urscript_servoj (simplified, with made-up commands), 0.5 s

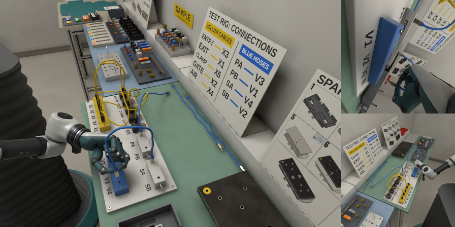R joints -49 45 104 -48 -80 44, 147 -597 946, -34 -91 -22, 94 -35 -1, 0, tips 18 36 106, 19 56 108, 7 45 63, -10 43 56, -22 42 51. Torso joints 446. Base. Camera -39 -973 1480, 56 53 -64, 69 -73 0
servoj([-0.8502, 0.7933, 1.8189, -0.8377, -1.4010, 0.7666])
rq_move(255)
set_thumb([0.018, 0.036, 0.106])
set_index([0.019, 0.056, 0.108])
set_middle([0.007, 0.045, 0.063])
set_ring([-0.010, 0.043, 0.056])
set_little([-0.022, 0.042, 0.051])
set_torso([0.446])
set_base([0.000, 0.000, 0.0000])

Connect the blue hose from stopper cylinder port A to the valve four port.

servoj([-0.8285, 0.7640, 1.7873, -0.8621, -1.3696, 0.7681])
set_thumb([0.021, 0.056, 0.092])
set_index([0.024, 0.035, 0.092])
set_little([-0.021, 0.042, 0.051])
set_base([0.000, 0.000, -0.0002])
